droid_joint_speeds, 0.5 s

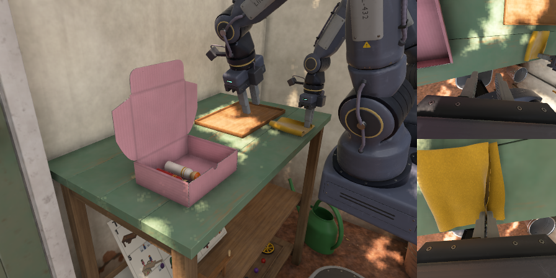R joints -40 44 -39 121 14 26 -9, 378 -147 17, 0 0 -100, 11 -99 0, 2. L joints 2 6 -7 117 3 57 -8, 359 220 177, 2 -37 -93, 5 -93 37, 33. Torso joints 529. Base. Camera -128 836 427, 66 -63 -41, -69 -73 0

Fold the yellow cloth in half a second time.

[0.44, -0.19, 0.27, 0.00, 0.10, 0.04, -0.34, 0.99, 0.00, 0.00, 0.00, 0.00, 0.00, 0.00, 0.00, 0.70, 0.000, 0.000, 0.000, 0.000]
